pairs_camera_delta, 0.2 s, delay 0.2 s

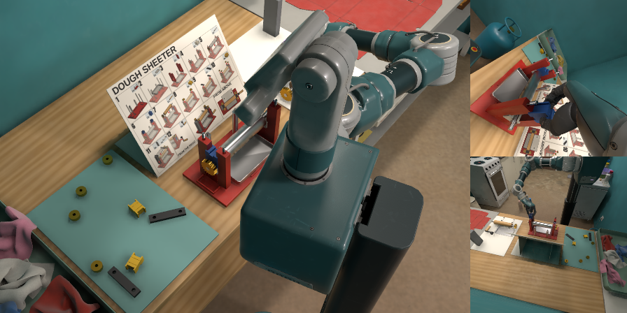R 88 -179 1419, -40 39 83, -64 53 -56, 22, tips 15 26 124, 23 63 126, 6 63 126, -10 43 56, -22 42 51. Base. Camera 1220, 0 -60 -80

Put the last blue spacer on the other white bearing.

position x=+1 y=+4 z=+3 rotation rx=+0.6 ry=-0.7 rz=+0.5 grip=-15 thumb thumb_x=+1 thumb_y=+18 thumb_z=-5 index index_x=+0 index_y=-8 index_z=-3 middle middle_x=-1 middle_y=-11 middle_z=-4 ring ring_x=+0 ring_y=+0 ring_z=+0 little little_x=+1 little_y=-1 little_z=+1 | base forward=+0 left=+0 turn_left=+0.0
